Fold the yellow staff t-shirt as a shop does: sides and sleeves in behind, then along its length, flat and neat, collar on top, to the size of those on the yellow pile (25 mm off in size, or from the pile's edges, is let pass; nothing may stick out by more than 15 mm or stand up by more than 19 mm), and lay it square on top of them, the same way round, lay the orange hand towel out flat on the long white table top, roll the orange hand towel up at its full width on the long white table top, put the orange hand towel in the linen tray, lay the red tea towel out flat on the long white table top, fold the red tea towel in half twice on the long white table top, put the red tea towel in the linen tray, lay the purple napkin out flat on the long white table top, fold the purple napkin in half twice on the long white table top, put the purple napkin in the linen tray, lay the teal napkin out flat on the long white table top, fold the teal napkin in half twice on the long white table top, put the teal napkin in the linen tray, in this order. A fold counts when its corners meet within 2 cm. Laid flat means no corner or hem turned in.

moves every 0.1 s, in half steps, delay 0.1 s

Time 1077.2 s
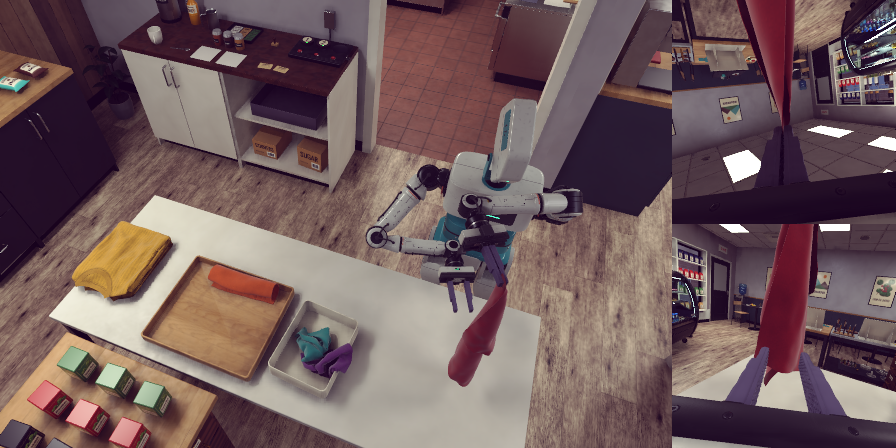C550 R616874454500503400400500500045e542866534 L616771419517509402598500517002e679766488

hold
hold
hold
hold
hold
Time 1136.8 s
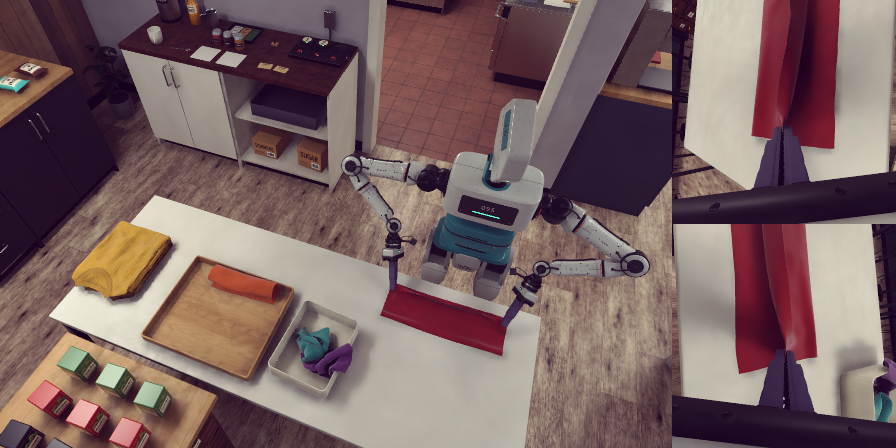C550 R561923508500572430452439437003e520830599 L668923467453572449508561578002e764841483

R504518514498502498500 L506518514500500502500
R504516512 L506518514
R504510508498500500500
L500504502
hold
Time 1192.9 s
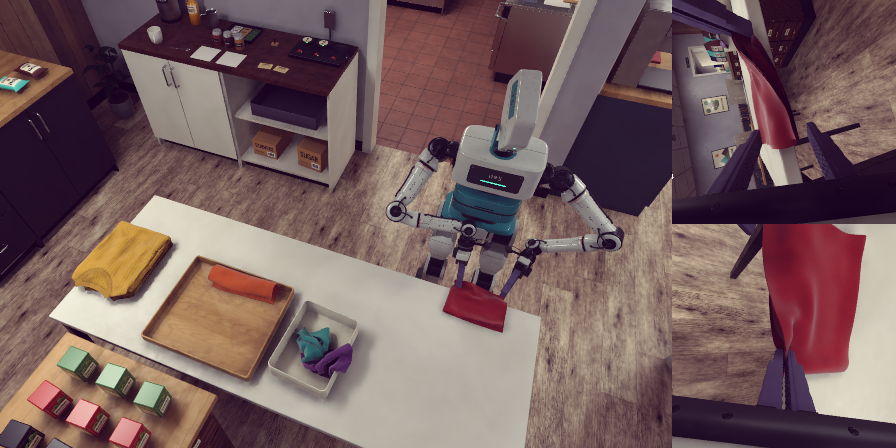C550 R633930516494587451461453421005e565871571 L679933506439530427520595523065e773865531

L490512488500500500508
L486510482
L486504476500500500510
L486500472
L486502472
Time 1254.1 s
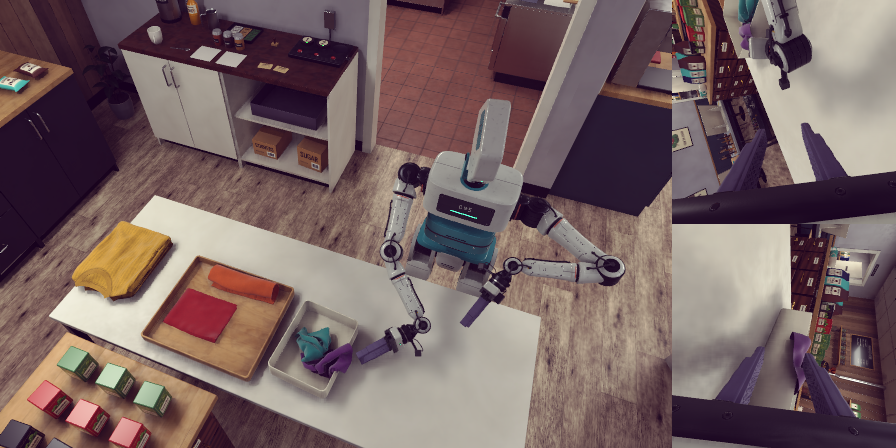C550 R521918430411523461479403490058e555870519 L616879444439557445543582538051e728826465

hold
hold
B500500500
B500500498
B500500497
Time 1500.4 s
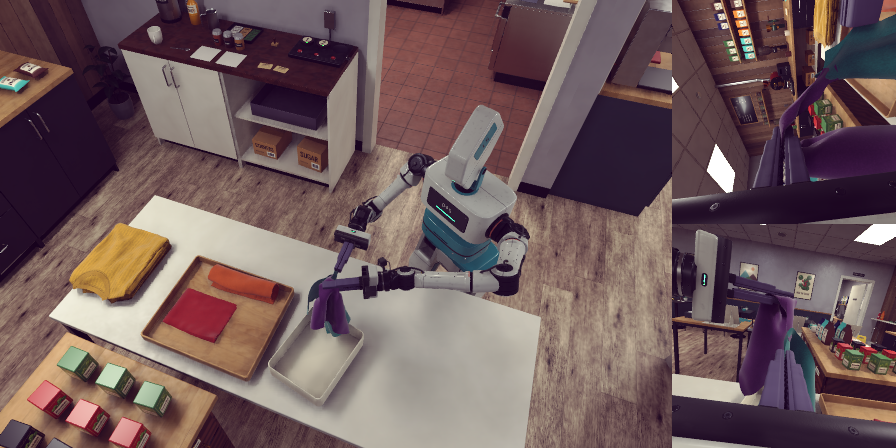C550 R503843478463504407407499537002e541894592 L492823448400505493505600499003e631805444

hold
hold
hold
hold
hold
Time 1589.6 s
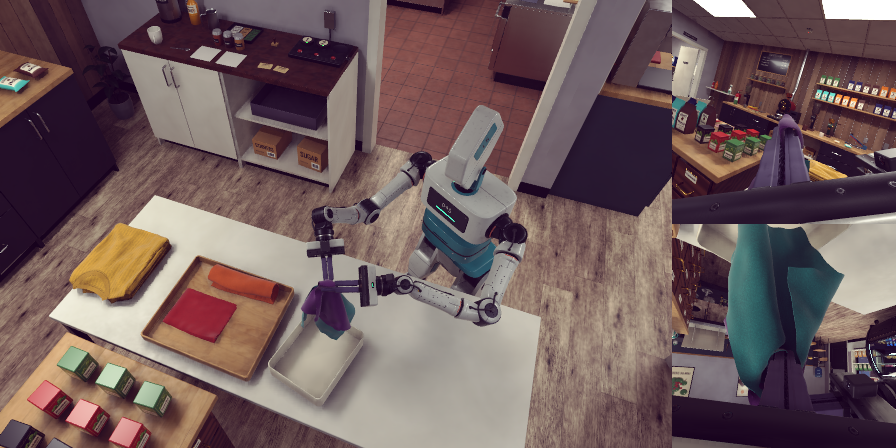C550 R496840453510545411599494508002e533854557 L491818447402486488495458590003e627851441

R500498506494488528500 L500498500498500498500
R498496506493486532500e492512516 L500498500496500498500
R498496506493486534500 L500500500496500498500
R500496506493486534500
R500496506493488532500 L500498500498500498500
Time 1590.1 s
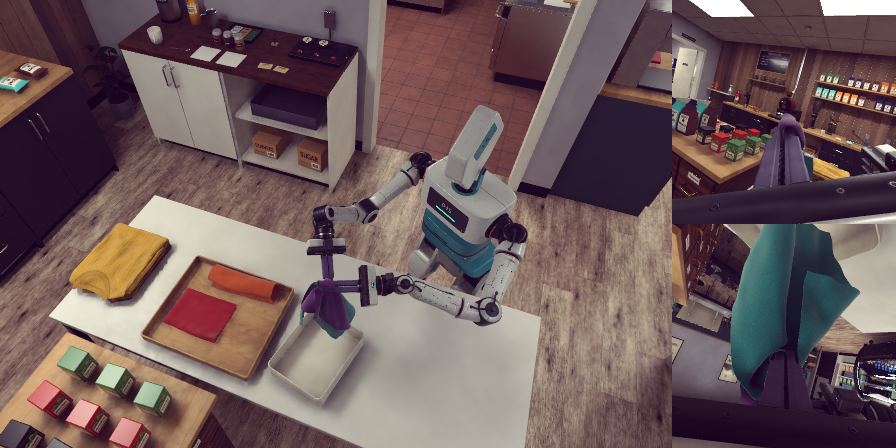C550 R496839454508541409595524520002e531857560 L491818447402486488495460592003e627849440

R500496508493488532500 L500500500496498498500
R500496508493486534500 L500502500496498498500
R500496506493486534500 L500500500496500498500
R500496506493486532500 L500498500496500498500
R500496506493486532500 L500498500496500498500
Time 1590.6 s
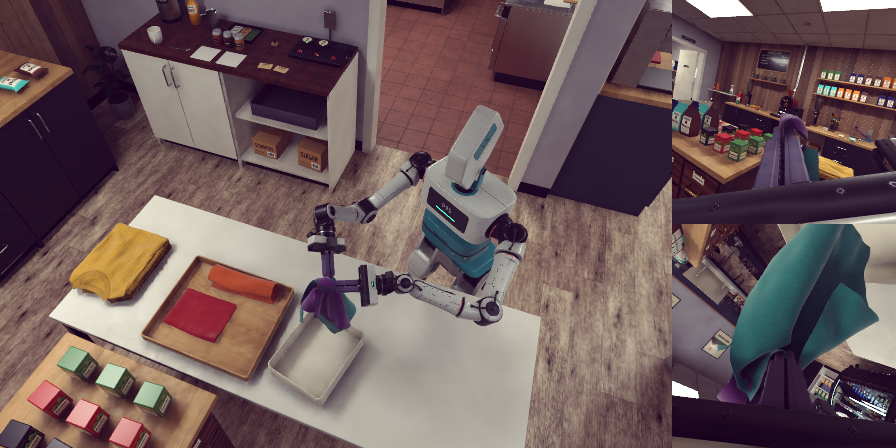C550 R496837456507537407579554528002e530860563 L491818447401488488493464593003e627847440

R500496506493486534500 L500500500496500498500
R498494508493490534500 L500502500496500496500
R496490510493492532500 L500500500494500496500
R496490510493492532500 L500498500492498498500
R496490510493492534500 L500500500492498498500
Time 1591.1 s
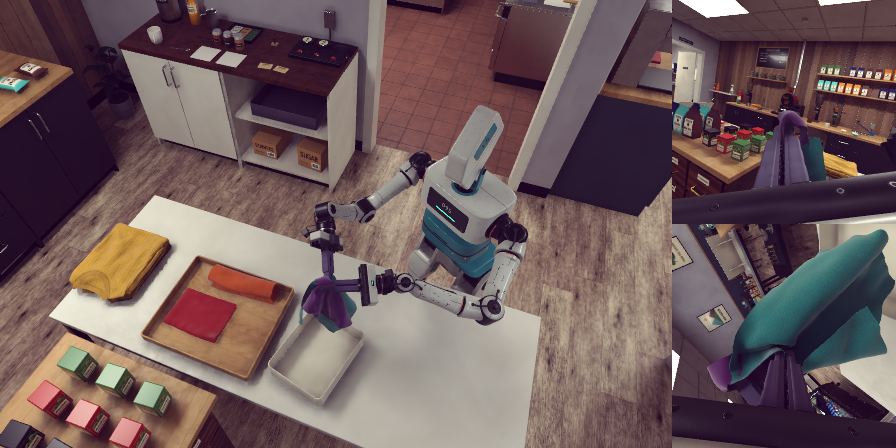C550 R496835459505533406555578530002e529863566 L491818447401490488492469595003e628845439

R496490510493494534500 L500502500492500498500
R496488510493494534500 L502500500494500498500
R498490510493492534500 L502500500494500498500
R496490510493492532500 L500500500492500496500
R496490510493492532500 L498500500492498496500
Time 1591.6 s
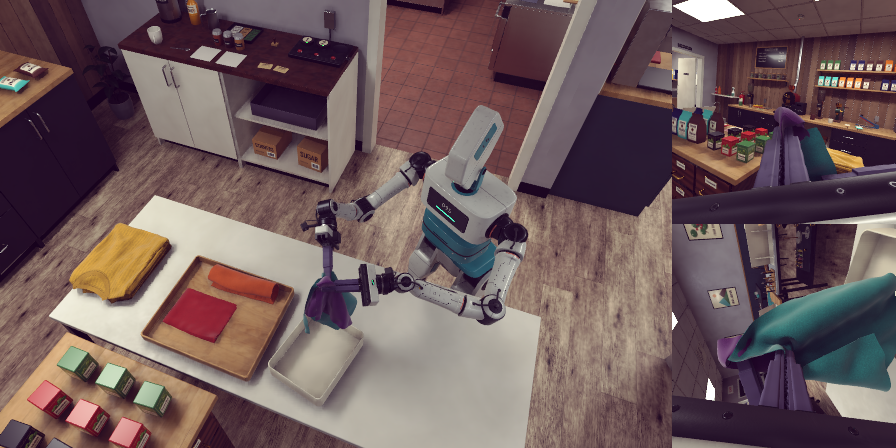C550 R495833462501527404525593527002e528866570 L491818447401491488491476597003e628842439

R498488510493492534500 L500500500492498498500
R498488510493494534500 L500500502492500498500
R496490510493494532500 L500498500494500498500
R496486508495494534500 L500498500494500498500
R496484506495496534500 L500502500494500496500
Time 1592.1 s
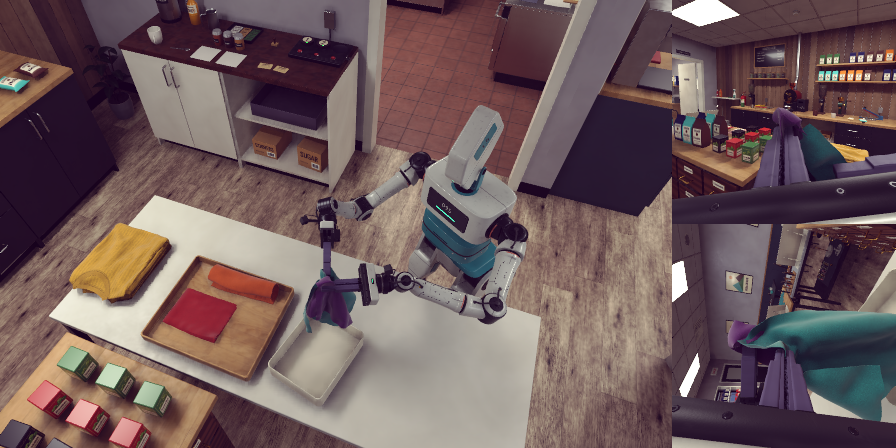C550 R494830464500521402492597521002e527868573 L491818447401492488490483598003e628840439

R498482506495498534500 L500502500494500496500
R498484506495500534500 L500498500494498498500
R498484504497500534500 L500500500494498498500
R498484504497498534500 L500500500494500498500
R498482504495498534500 L500500498494500498500
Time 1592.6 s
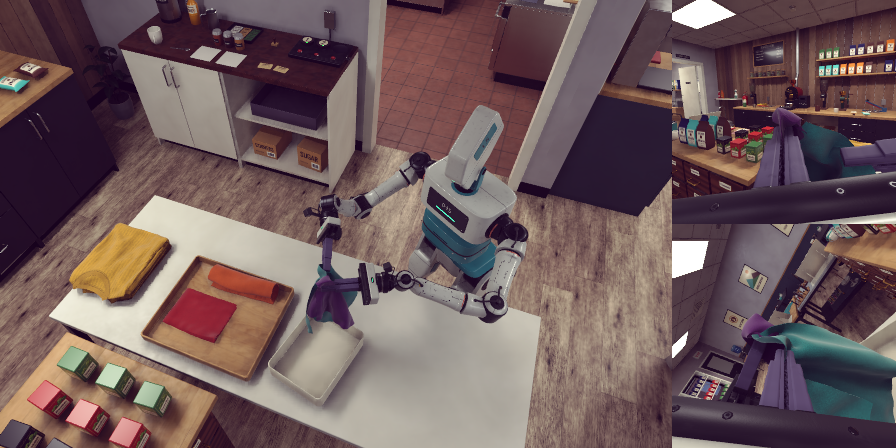C550 R493825466495516401460590517002e526868576 L491819447401494488489489599003e629838438

R498482506495498534500 L500500498494500498500
R498484506495498534500 L500500500494500498500
R500484504495498534500 L500500500494500498500
R498484504495500534500 L500500500494500498500
R498482506497500536500 L502500500494500498500
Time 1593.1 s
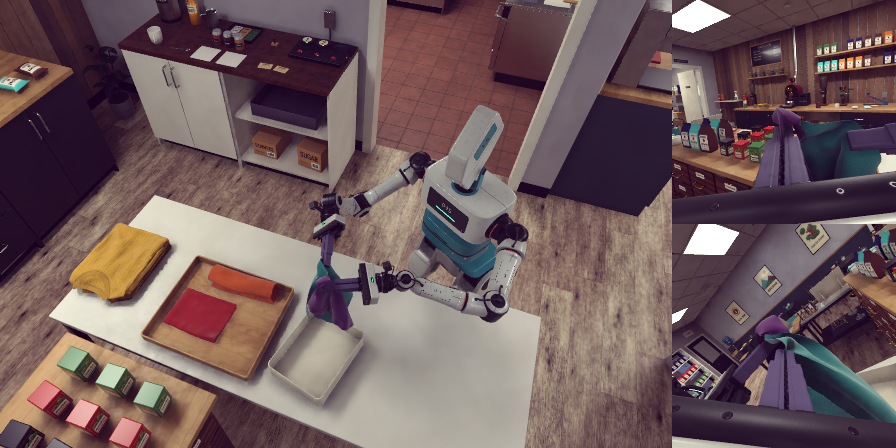C550 R493820467492509401433573512002e526869578 L490819447401495488488494599003e629836438

R498482504499500536500 L502498500496500498500
R498482500501500534500 L500498500498500498500
R500484498503502534500 L500500500498500496500
R500484498505502536500 L500502500496500498500
R500482498503502536500 L500500500496500498500
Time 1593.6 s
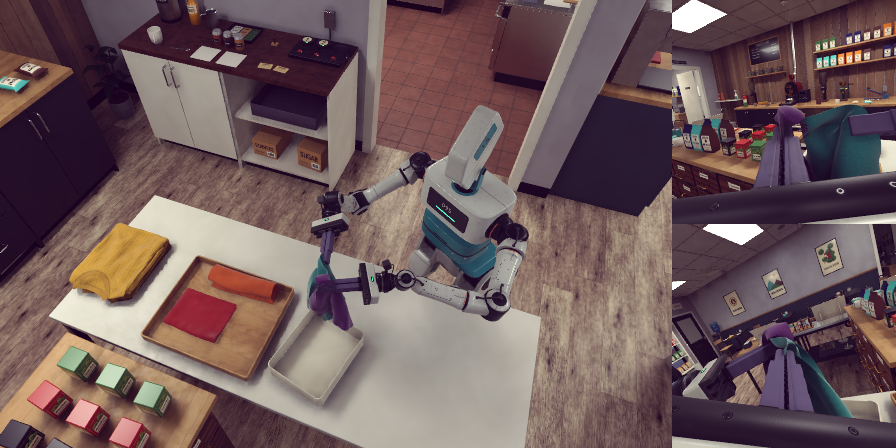C550 R493816467488507401412546514002e524866580 L491819447401497488488498599003e629834438

R498482498503502534500
R498482498503502534500 L500500500498500498500
R500482498503500536500 L500500500496500498500
R500482500503500536500 L500500500496500498500
R500482500503502536500
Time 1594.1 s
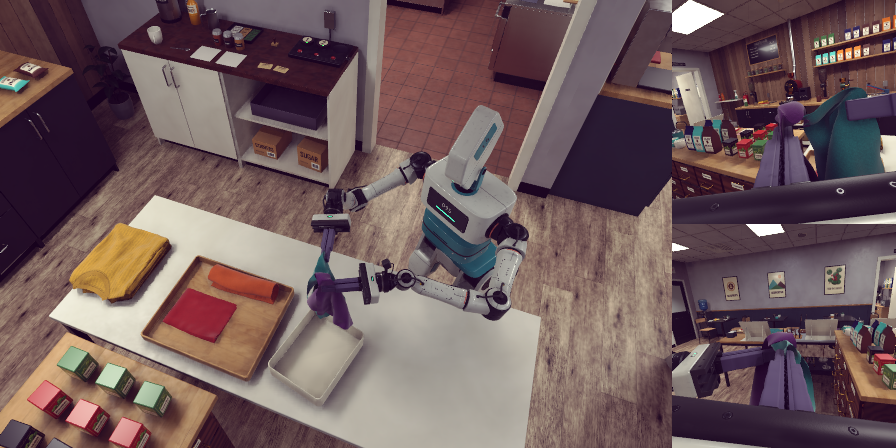C550 R492811467485505401402514516002e522862581 L491819447401498488488501599003e629832438

R500482498503502536500 L500498502498500498500
R500484498503502534500 L500498500496500498500
R500486498505502534500 L500500500496500498500
R502488498507500536500 L500502500498500498500
R502490498507500536500 L500500500498500498500
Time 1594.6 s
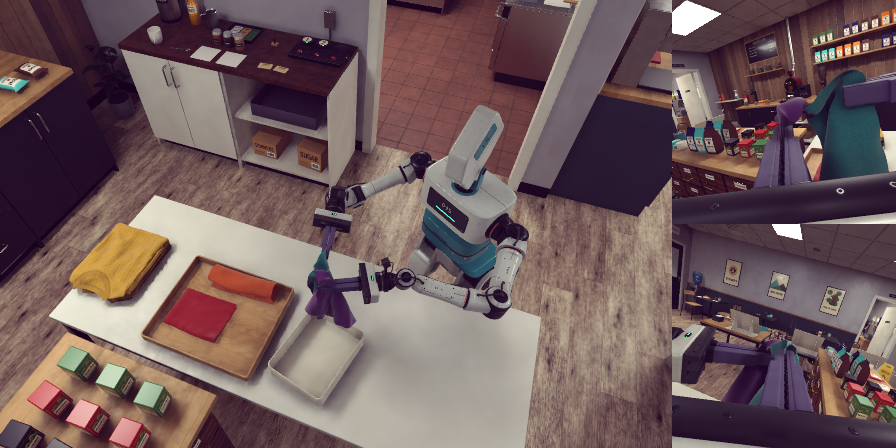C550 R492807466482504402404480517002e520858582 L491819447401499488488504599003e630830438

R500488498507500536500 L500500500498500498500
R500488498507500536500 L500500500498500496500
R500490498507500536500 L500500500496500496500
R502488498507500536500
R502488498507500534500 L500500502498500498500
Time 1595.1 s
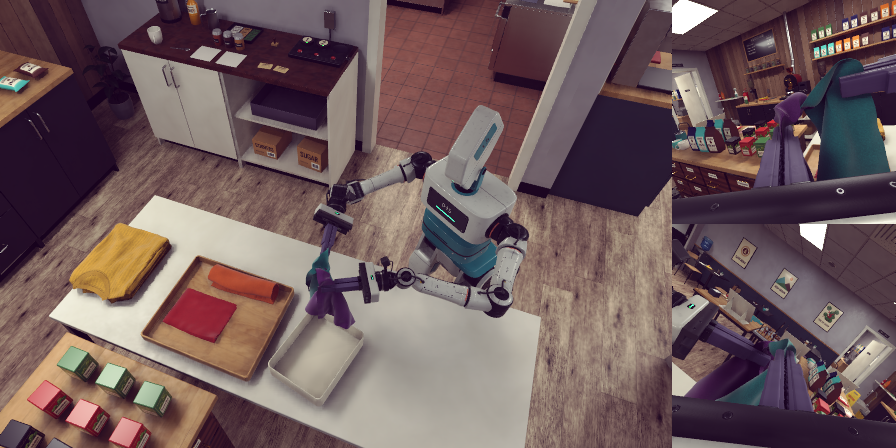C550 R492804465481504402416447514002e518854584 L491819447401501488488507599003e630827438

R500490498507500534500 L500500502498500498500
R500490498505500534500 L500500502498500498500
R500494500502500520500 L500500500
hold
R500498500500500502500
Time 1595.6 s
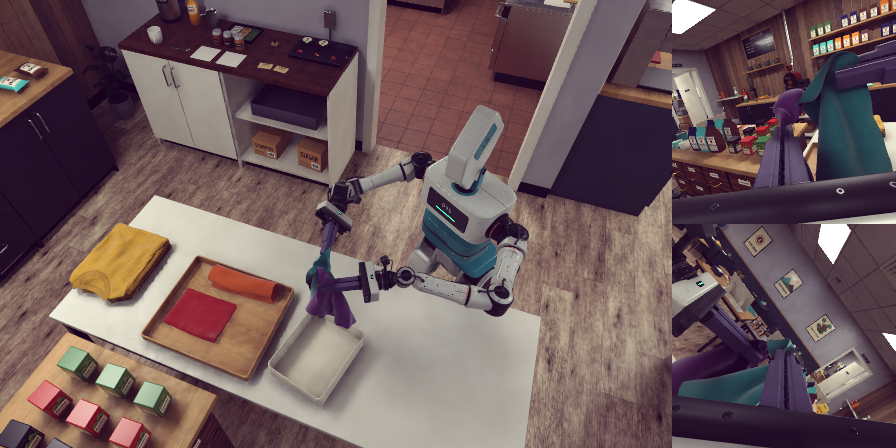C550 R492802465480503402430430512002e517851585 L491819447401503488488508599003e630826438

hold
R500500500
hold
hold
hold
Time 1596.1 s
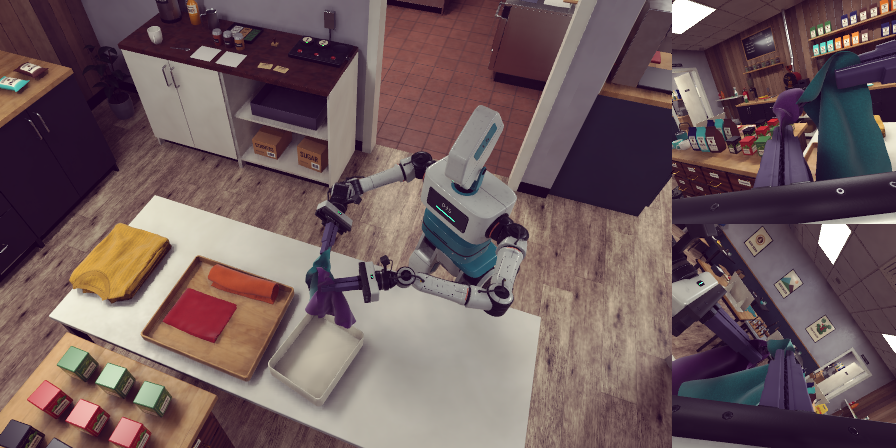C550 R492802465480503402431429512002e517851585 L491819447401503488488508599003e630826438

hold
hold
hold
hold
hold
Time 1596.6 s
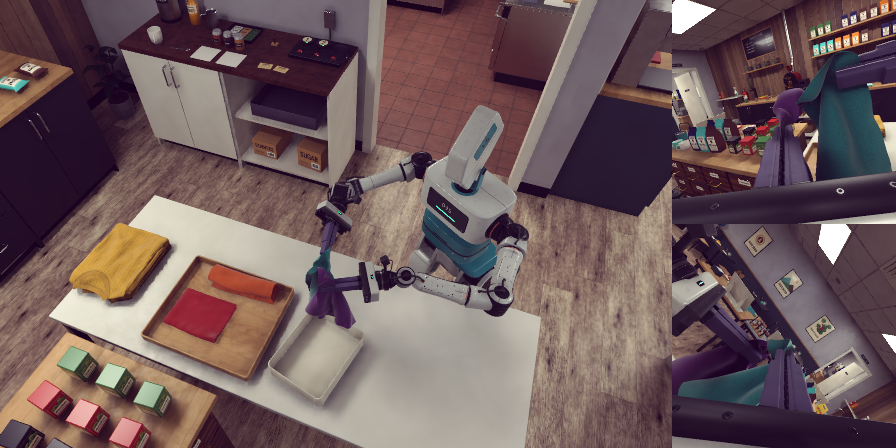C550 R492802465480503402431429512002e517851585 L491819447401503488488508599003e630826438

hold
hold
hold
L500500500500500500514
hold
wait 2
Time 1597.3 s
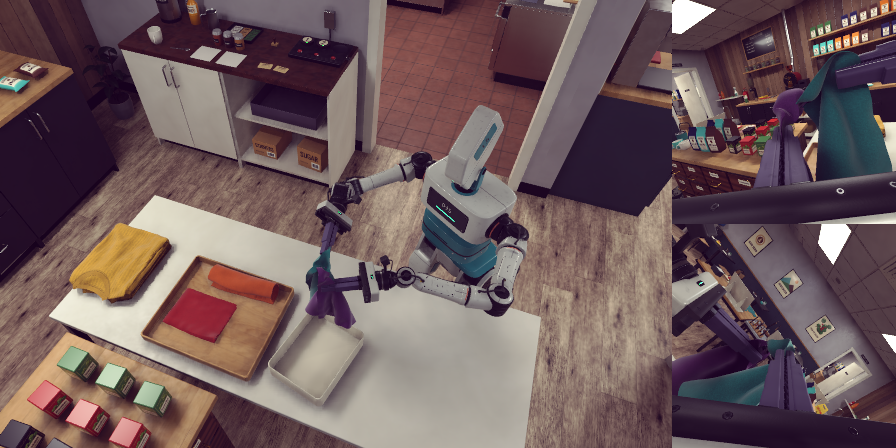C550 R492802465480503402431429512002e517851585 L491819447401503488488508599010e630826438

hold
hold
hold
hold
hold
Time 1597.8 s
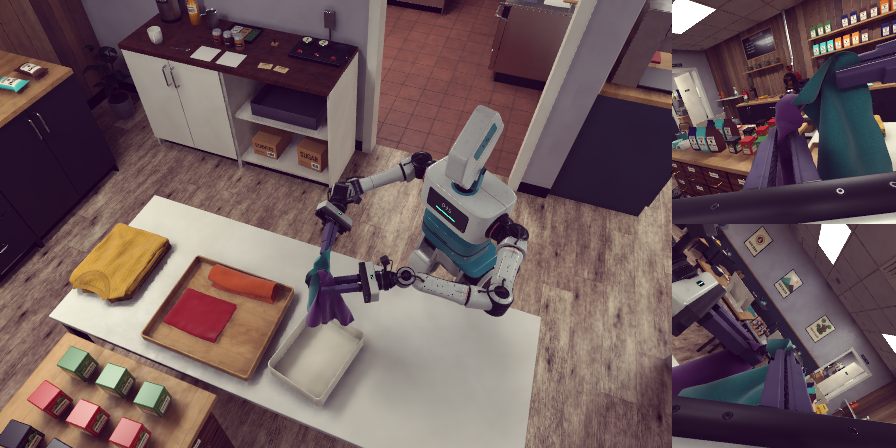C550 R492802465480503402431429512002e517851585 L491819447401503488488508599017e630826438

hold
hold
hold
hold
hold
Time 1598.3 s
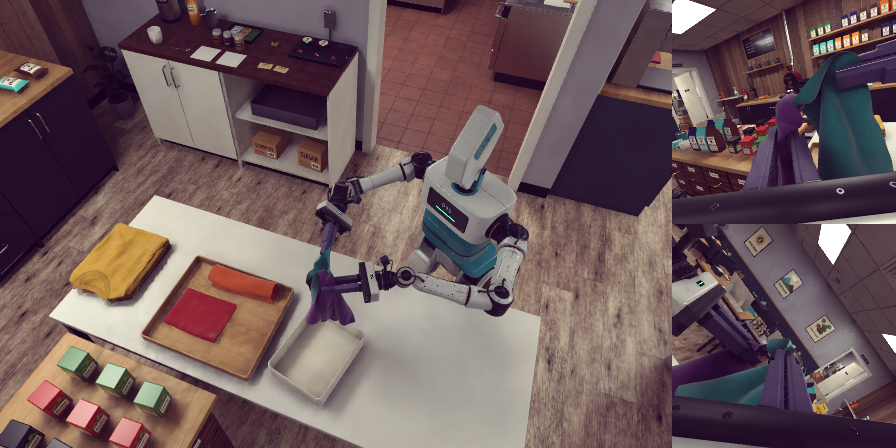C550 R492802465480503402431429512002e517851585 L491819447401503488488508599017e630826438

hold
hold
hold
hold
hold
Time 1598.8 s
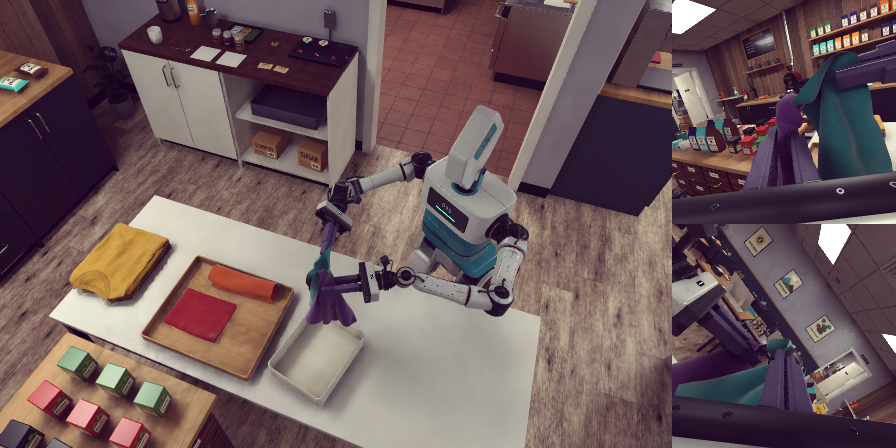C550 R492802465480503402431429512002e517851585 L491819447401503488488508599017e630826438

hold
hold
hold
hold
hold
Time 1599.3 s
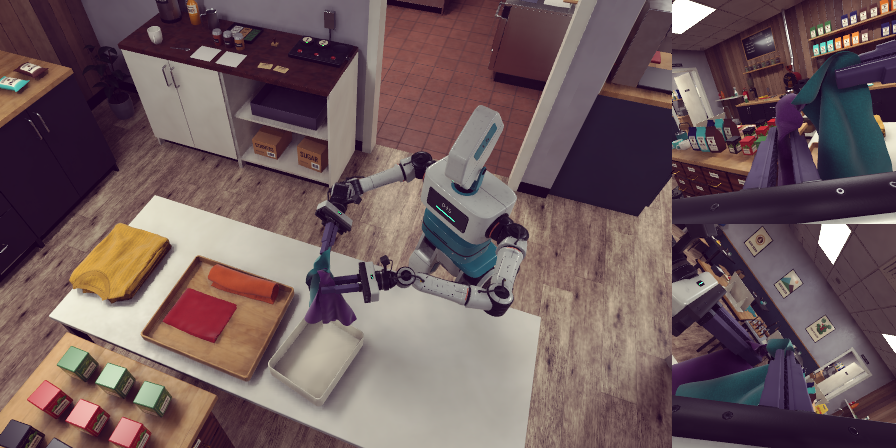C550 R492802465480503402431429512002e517851585 L491819447401503488488508599017e630826438

hold
hold
hold
hold
hold
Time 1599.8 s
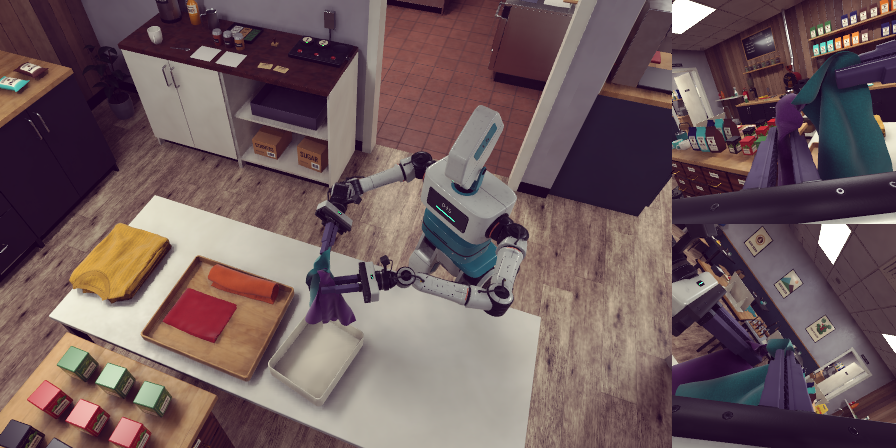C550 R492802465480503402431429512002e517851585 L491819447401503488488508599017e630826438

hold
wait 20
L500500500500500500516
hold
hold
hold
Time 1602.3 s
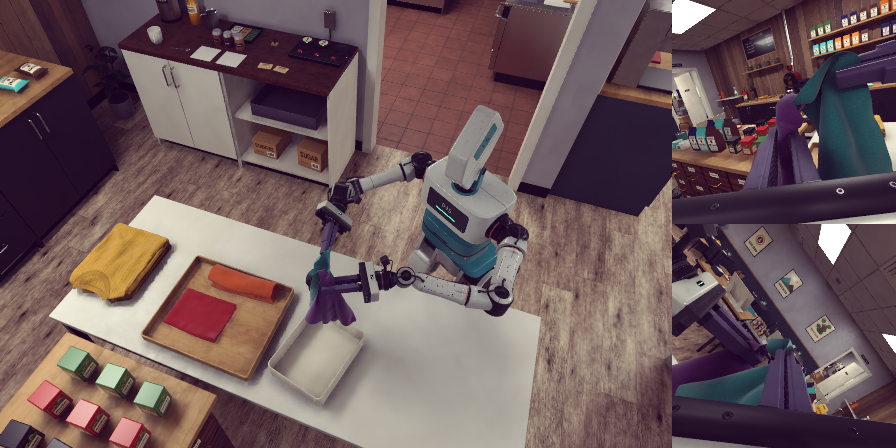C550 R492802465480503402431429512002e517851585 L491819447401503488488508599017e630826438

hold
hold
L500500500500500500517
hold
hold
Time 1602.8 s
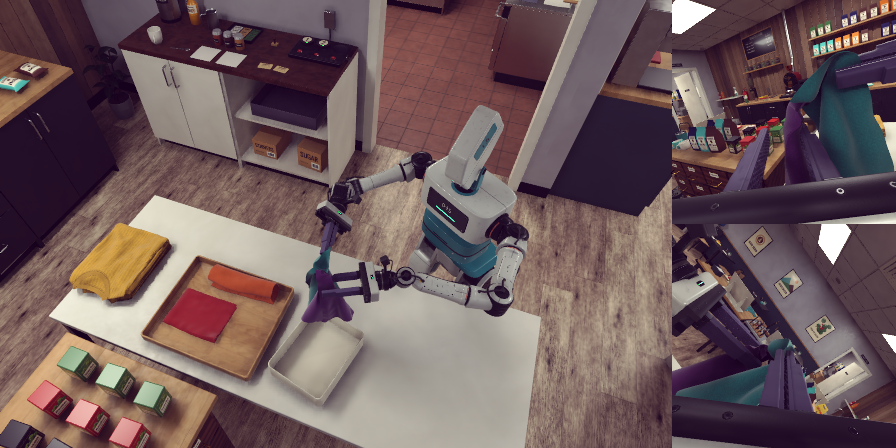C550 R492802465480503402431429512002e517851585 L491819447401503488488508599050e630826438

hold
R500498500 L514502502500500500503
R500492500 L538504505e534502485
R502488500 L556506505500500500504e552504479
R502488500 L560508505e552508481
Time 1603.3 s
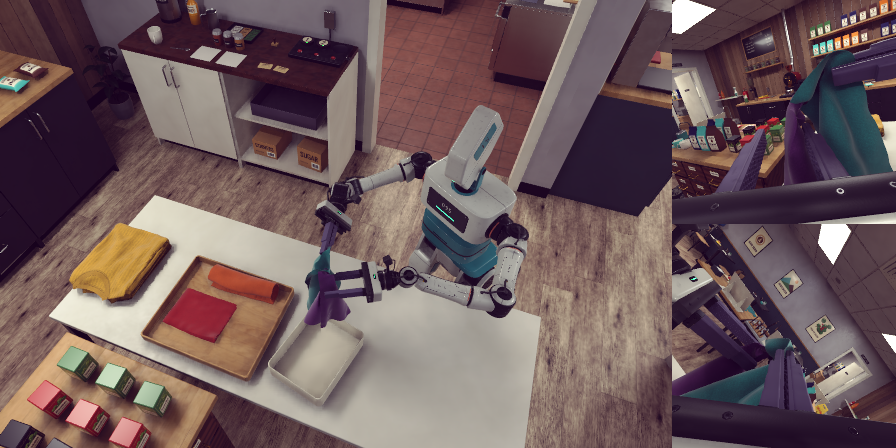C550 R492801465480503402431429512002e517850584 L496819448401503488488508599057e636827436

R500490500 L558508507500500500503e552510483
R498490500 L558508507e552508485
R500480502 L552514509
R502472502500500504500 L542530511502500500500
R500468502502500506500 L532538513
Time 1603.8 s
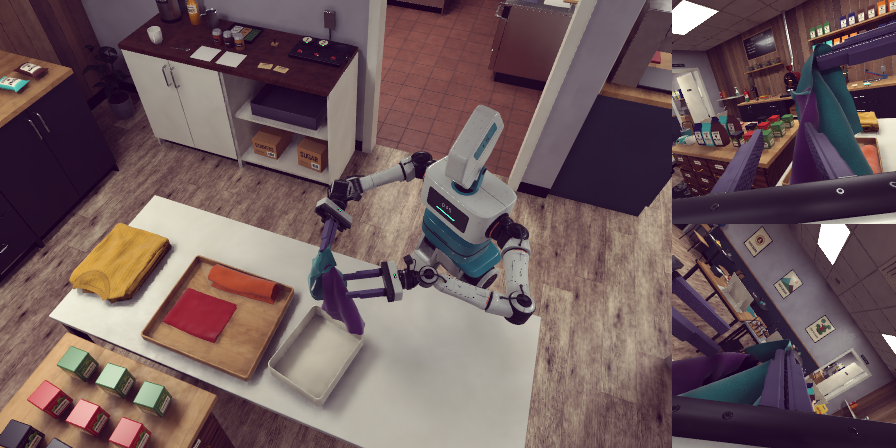C550 R493797465480503402431429512002e517847583 L512823450401503488488508599060e649831432

R500468504502500506500 L528538514504498498500
R500466504500500506500 L530540511
R500464504500500508500 L530540513504498500500
R500466504502500506500 L530540511
R502466504502500506500 L530540511504500500500
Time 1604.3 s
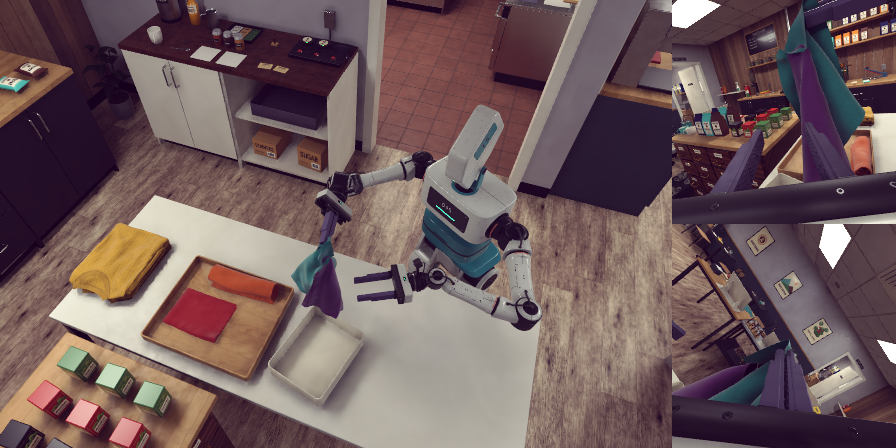C550 R492787466480503402435424511002e517839582 L520834453401504486487504599060e655839431

R500466504500500506500 L530540511504500498504e526516500
R498466502500500508500 L530540513502498498500e524514500
R498466504500500508500 L530540513502498500500
R500468504502500506500 L530538513504498500500
R500466504502500506500 L530538511504498498504
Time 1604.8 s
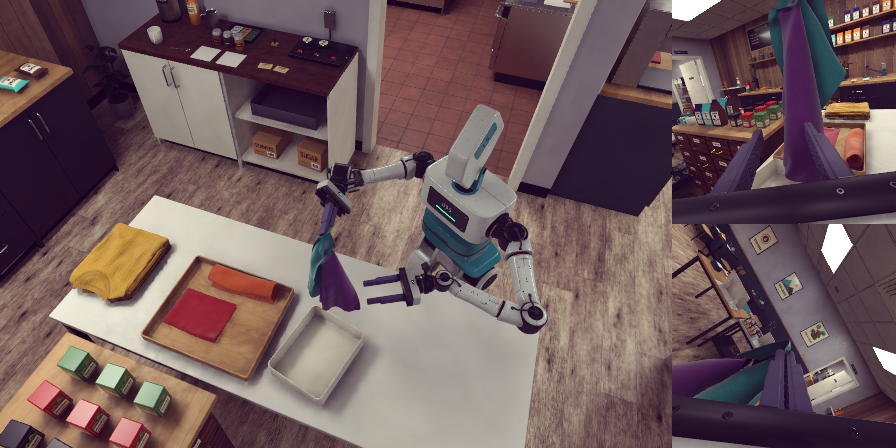C550 R492778467480503402440420510002e517832580 L529845456401505485485502599064e662845431

R500466504500500506500 L530540513504500498500
R500474502500500504500 L524530510
L510514504
R500498500
L500500500500500500503
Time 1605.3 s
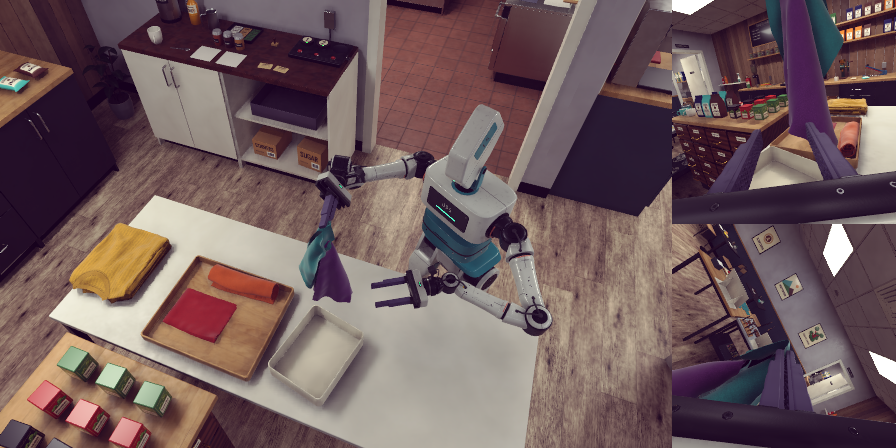C550 R493772468480504402443418509002e518828579 L535852459401506485485500599064e666848432

hold
L500500500500500500494
hold
hold
L500500500500500500504
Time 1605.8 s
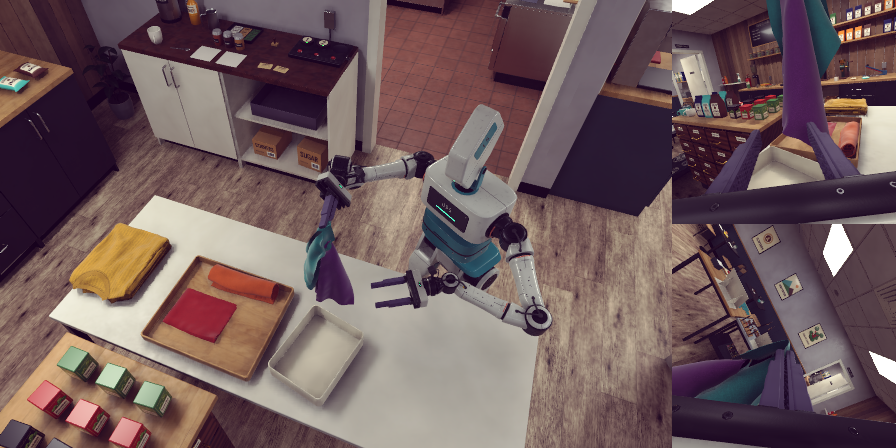C550 R492772468480504402443418509002e518828579 L534852459401506485485500599067e666848432

hold
hold
hold
hold
hold
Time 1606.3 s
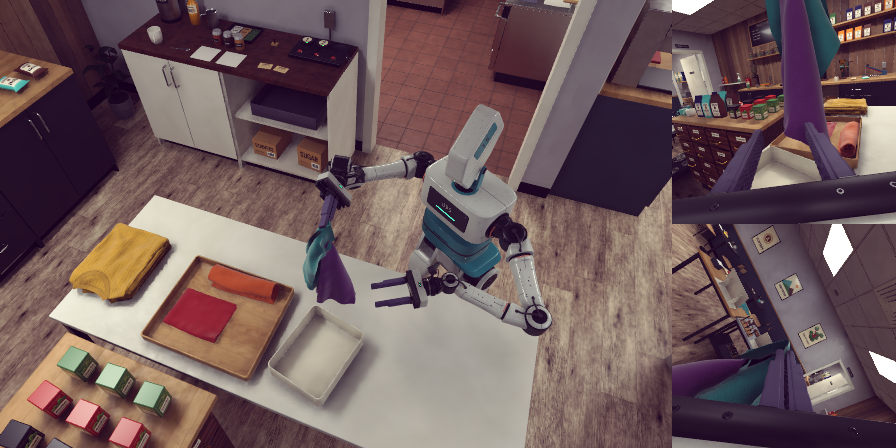C550 R492772468480504402443418509002e518828579 L534852459401506485485500599061e666848432

hold
hold
hold
hold
hold
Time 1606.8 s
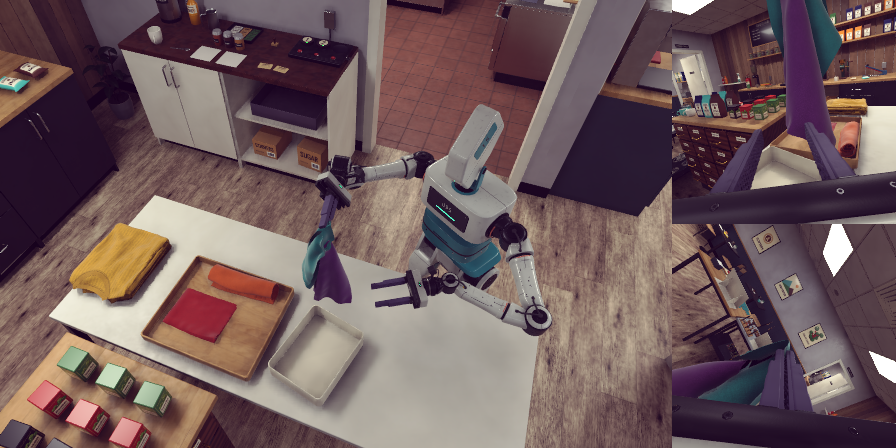C550 R492772468480504402443418509002e518828579 L534852459401506485485500599061e666848432

hold
hold
hold
hold
hold
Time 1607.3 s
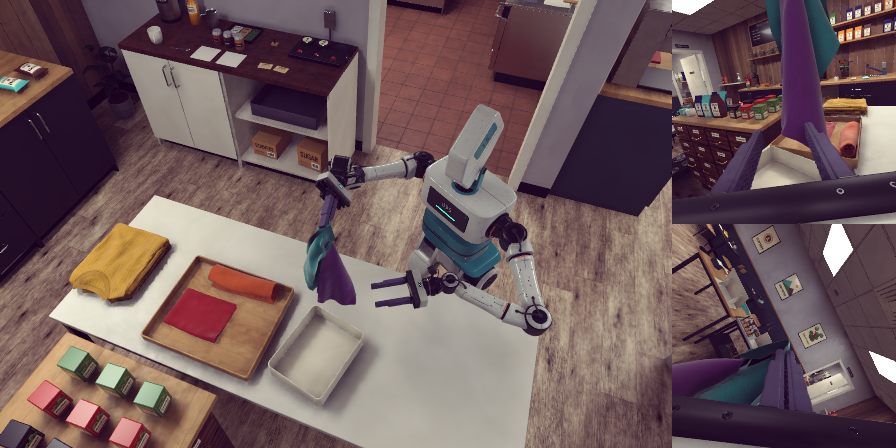C550 R492772468480504402443418509002e518828579 L534852459401506485485500599061e666848432

hold
hold
hold
hold
hold
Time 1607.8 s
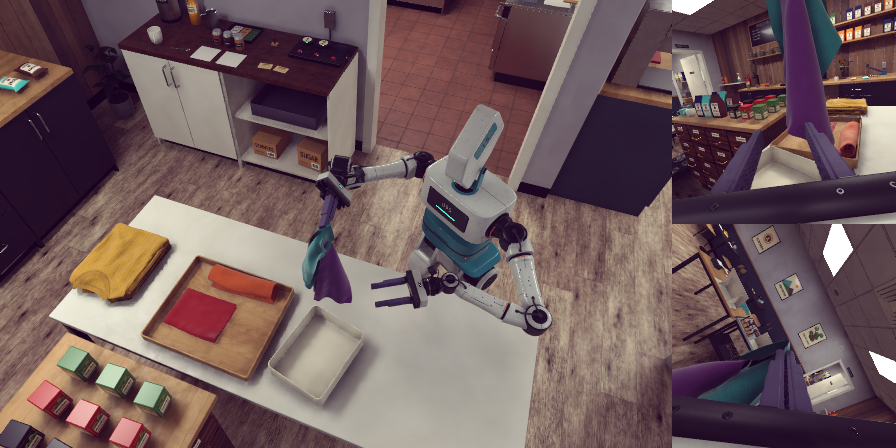C550 R493772468480504402443418509002e518828579 L534852459401506485485500599061e666848432

hold
hold
hold
hold
L500502504
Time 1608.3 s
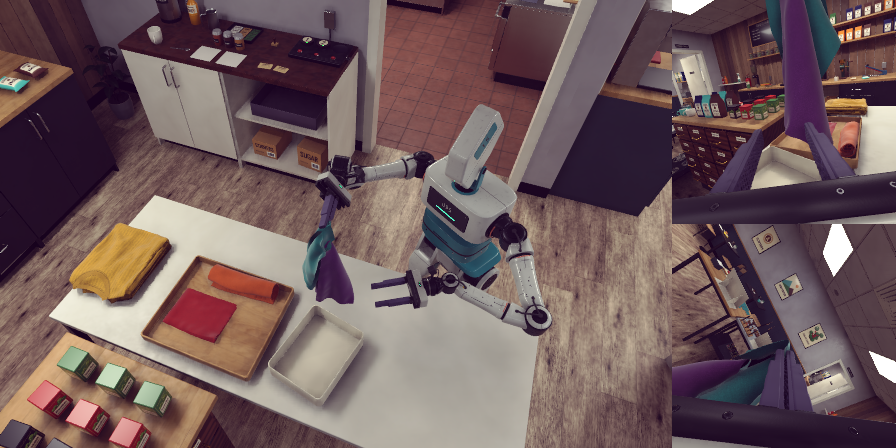C550 R493772468480504402443418509002e518828579 L534852459401506485485500599061e666848432

L496514516
L492526528
L491532534500502502500e476524502
L493534534
L493536534
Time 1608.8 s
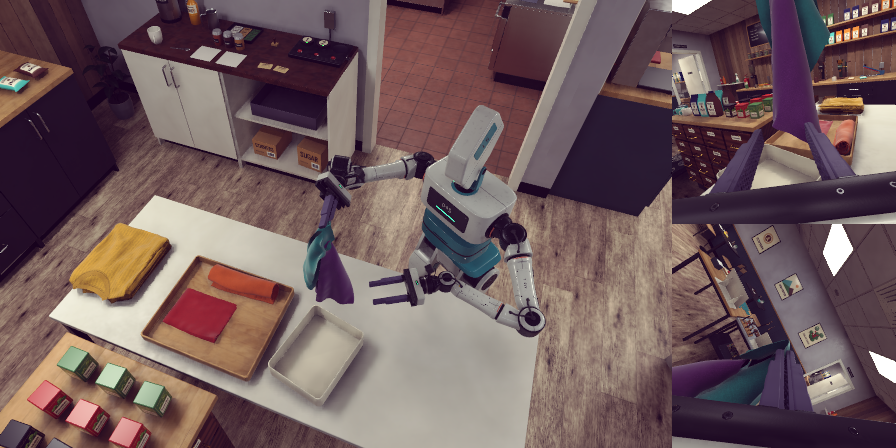C550 R492772468480504402443418509002e518828579 L533858466401505486486500599061e661854432

L493536534500502502500
L493536532
L493534532
L493532534500502502500
L493532536
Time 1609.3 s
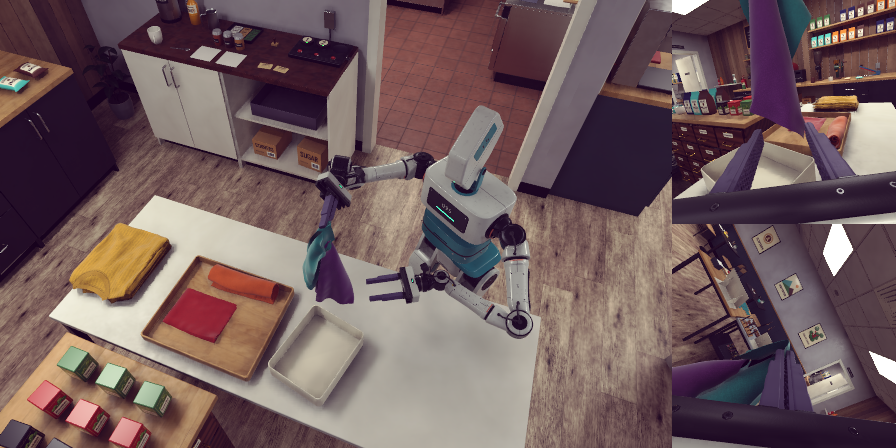C550 R493772468480504402443418509002e518828579 L531868475401503487487499599061e656863436

L493534536e478526514
L493532532e478522514
L496518520500502502500e488516508
hold
hold
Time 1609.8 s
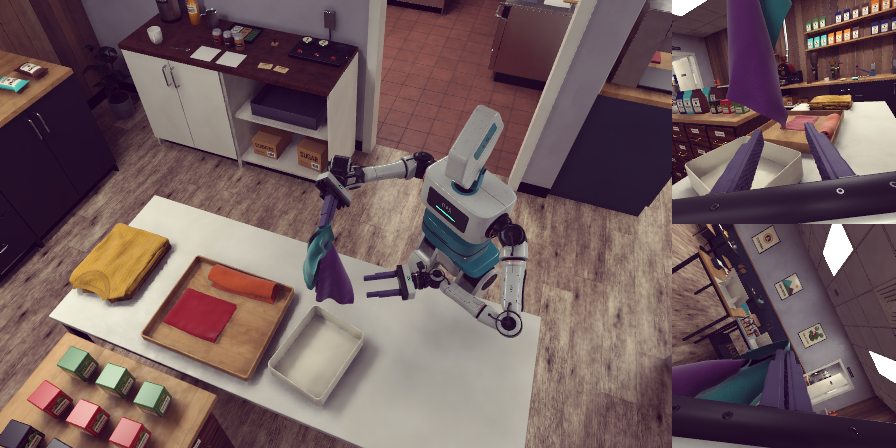C550 R492772468480504402443418509002e518828579 L529874482401502488488499599061e652868438

hold
L500500500
hold
hold
hold
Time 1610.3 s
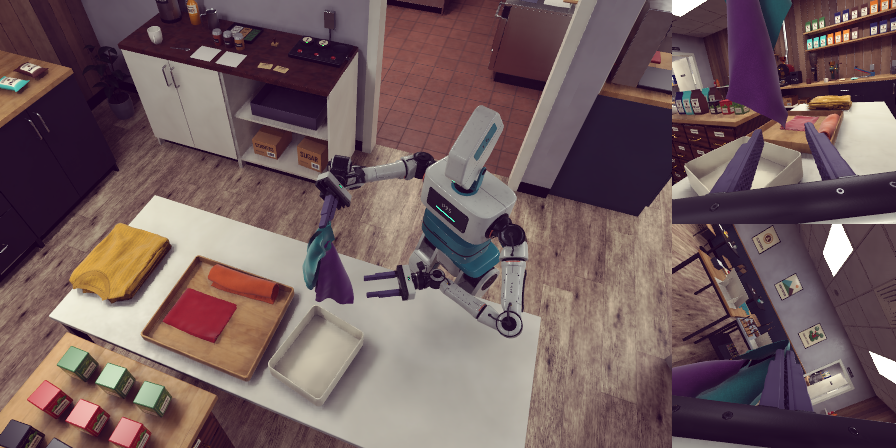C550 R493772468480504402443418509002e518828579 L529874482401502488488499599061e652868438

hold
hold
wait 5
L484504496498502510495
L468508495498506520489
L464512495498510524500
